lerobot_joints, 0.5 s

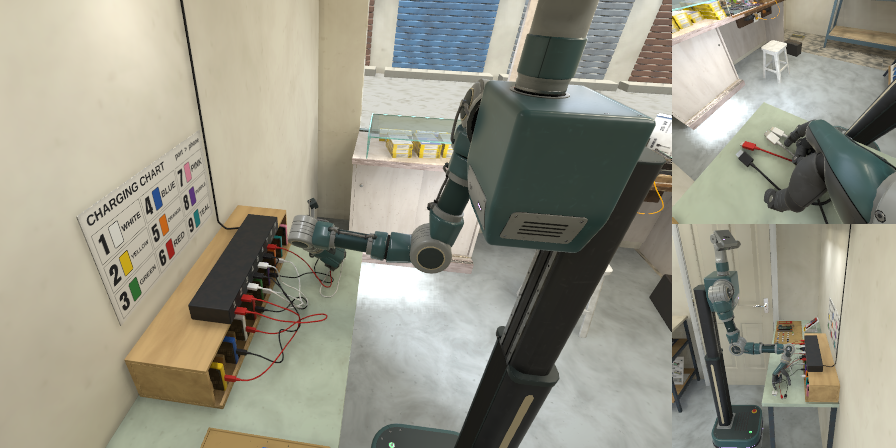R joints 8 -2 6 85 -37 -109 172, 402 -316 26, 29 -50 -82, -96 -18 -23, 47, tips 15 4 123, 15 89 124, 6 43 75, -10 41 66, -21 39 60. Torso joints 904. Base. Camera 286 590 731, 8 -84 -54, -99 -12 3
{"j1.pos": 7.5, "j2.pos": -1.8, "j3.pos": 5.6, "j4.pos": 84.8, "j5.pos": -37.2, "j6.pos": -109.0, "j7.pos": 171.9, "grip.pos": 49, "thumb_x.pos": 15.2, "thumb_y.pos": 4.5, "thumb_z.pos": 123.5, "index_x.pos": 15.0, "index_y.pos": 89.3, "index_z.pos": 124.2, "middle_x.pos": 5.7, "middle_y.pos": 43.3, "middle_z.pos": 74.5, "ring_x.pos": -10.3, "ring_y.pos": 40.6, "ring_z.pos": 66.1, "little_x.pos": -21.1, "little_y.pos": 39.3, "little_z.pos": 59.6, "t1.pos": 904.1, "forward.pos": 0.0, "left.pos": 0.0, "turn_left.pos": 0.0}

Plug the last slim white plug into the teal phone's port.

{"j1.pos": 5.4, "j2.pos": -4.3, "j3.pos": 9.1, "j4.pos": 87.0, "j5.pos": -39.5, "j6.pos": -108.7, "j7.pos": 172.7, "grip.pos": 48, "thumb_x.pos": 14.6, "thumb_y.pos": 4.4, "thumb_z.pos": 123.4, "index_x.pos": 15.0, "index_y.pos": 89.3, "index_z.pos": 124.2, "middle_x.pos": 5.7, "middle_y.pos": 43.3, "middle_z.pos": 74.6, "ring_x.pos": -10.3, "ring_y.pos": 40.6, "ring_z.pos": 66.2, "little_x.pos": -20.7, "little_y.pos": 39.3, "little_z.pos": 59.7, "t1.pos": 904.4, "forward.pos": 0.2, "left.pos": 0.0, "turn_left.pos": 0.0}
